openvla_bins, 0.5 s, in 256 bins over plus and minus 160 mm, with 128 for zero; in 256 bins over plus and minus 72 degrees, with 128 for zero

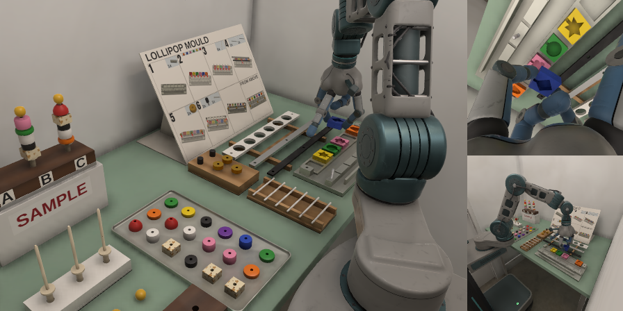R 281 -98 1123, 3 82 58, -74 -37 57, 36, tips 0 -28 158, 129 0 133, 0 27 159, 23 0 99. Base. Camera 1434, 4 -85 -52

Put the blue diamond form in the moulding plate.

158 134 159 126 137 134 34 128 128 128 128 128 128 128 128 128 128 128 128 128 128 128
